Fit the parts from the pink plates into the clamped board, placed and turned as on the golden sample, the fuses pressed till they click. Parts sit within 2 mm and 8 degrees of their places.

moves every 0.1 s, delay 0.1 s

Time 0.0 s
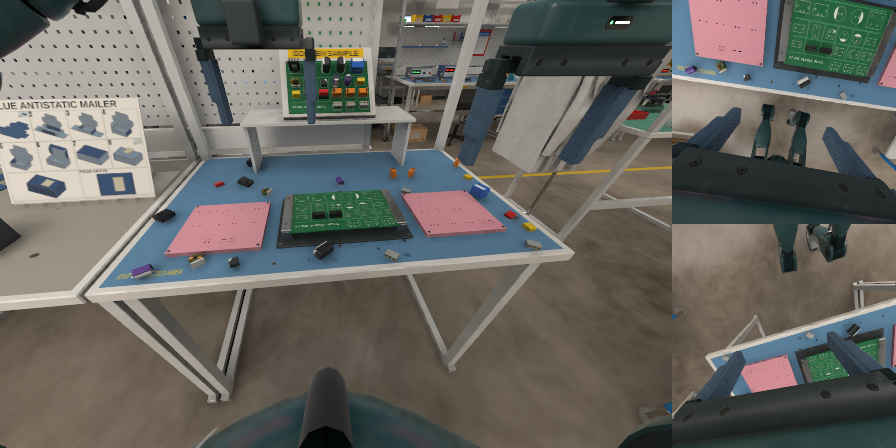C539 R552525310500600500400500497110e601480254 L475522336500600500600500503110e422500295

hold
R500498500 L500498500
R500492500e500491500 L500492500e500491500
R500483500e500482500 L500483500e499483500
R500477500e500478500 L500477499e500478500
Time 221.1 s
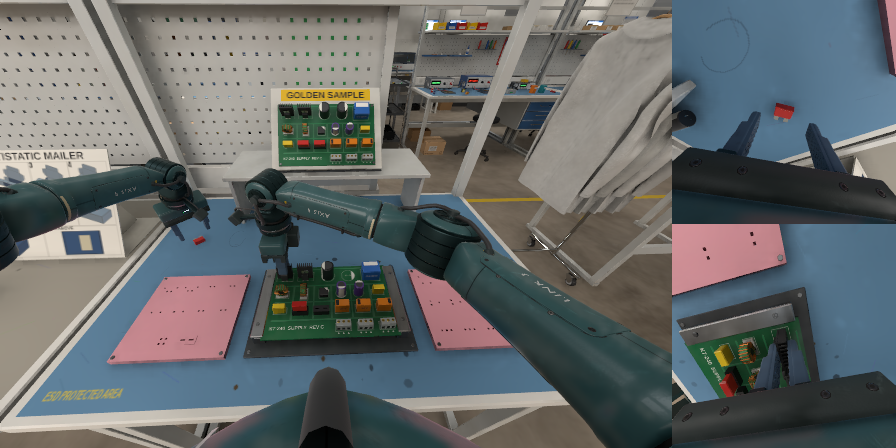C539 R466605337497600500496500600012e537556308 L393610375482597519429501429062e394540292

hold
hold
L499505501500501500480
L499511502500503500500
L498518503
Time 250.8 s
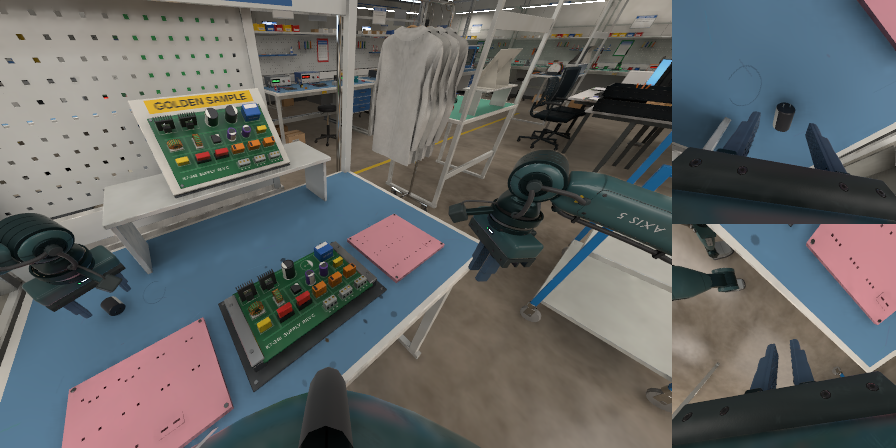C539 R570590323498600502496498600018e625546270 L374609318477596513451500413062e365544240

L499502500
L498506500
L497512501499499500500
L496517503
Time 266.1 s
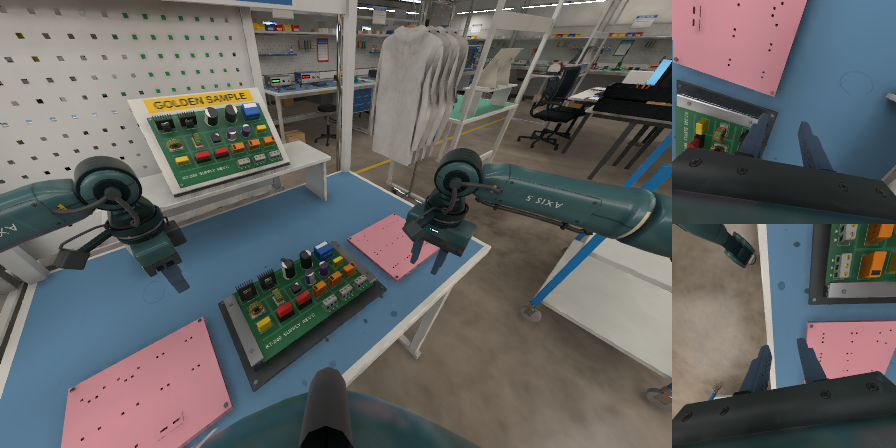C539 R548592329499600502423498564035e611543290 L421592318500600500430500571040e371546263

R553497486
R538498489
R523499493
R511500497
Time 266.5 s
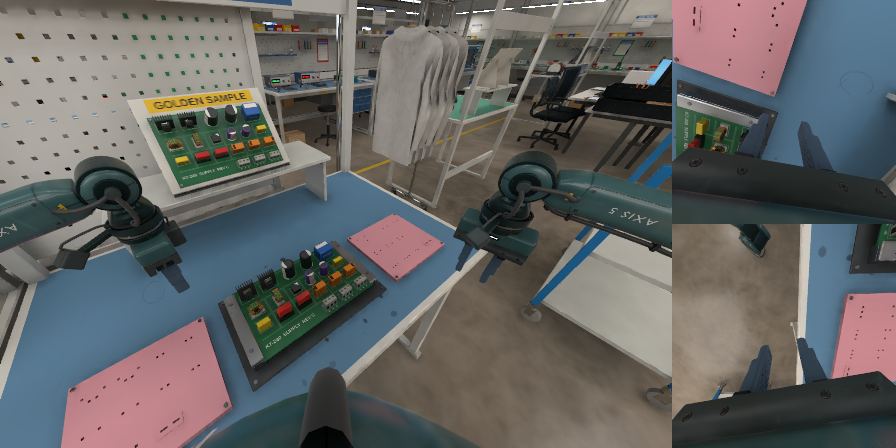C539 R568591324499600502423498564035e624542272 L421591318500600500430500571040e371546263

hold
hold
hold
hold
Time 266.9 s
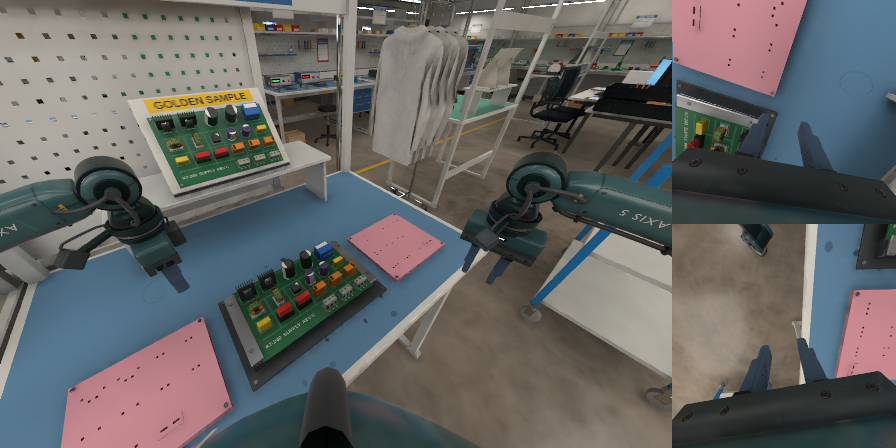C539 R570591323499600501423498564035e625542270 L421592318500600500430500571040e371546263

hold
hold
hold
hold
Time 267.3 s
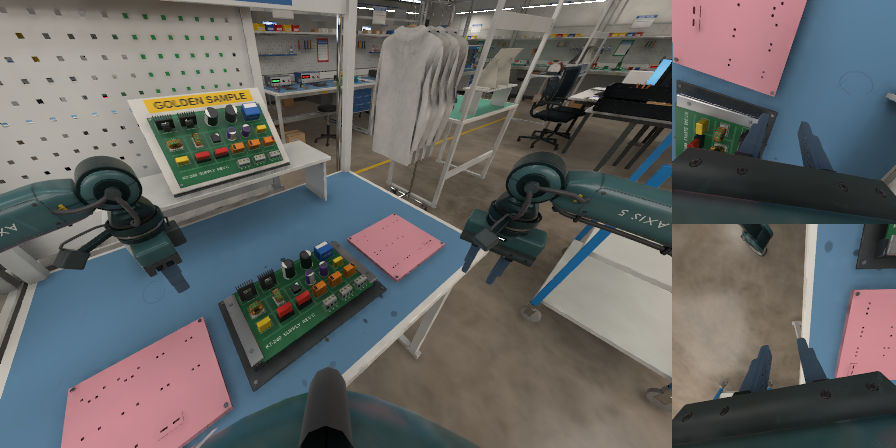C539 R570591323499600501423499564035e625542270 L421592318500600500430500571040e371546263

hold
hold
hold
hold
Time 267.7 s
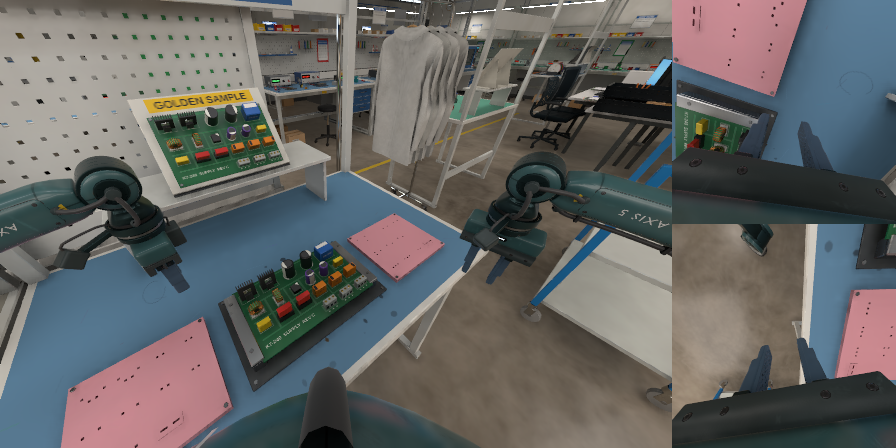C539 R570591323499600501423499564035e625542270 L421592318500600500430500571040e371546263

done
